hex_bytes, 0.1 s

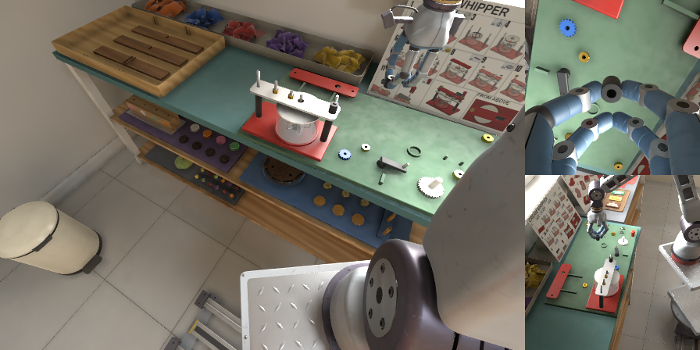R 317 335 488, 0 100 0, 11 0 99, 14, tips 18 -16 146, 18 15 146, -18 5 146, -18 -6 146. Head -5 56. Camera 534, 0 83 55, 100 0 0

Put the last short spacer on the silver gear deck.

9238457D58027F4745FFA800800800800800800800800800800800800800800
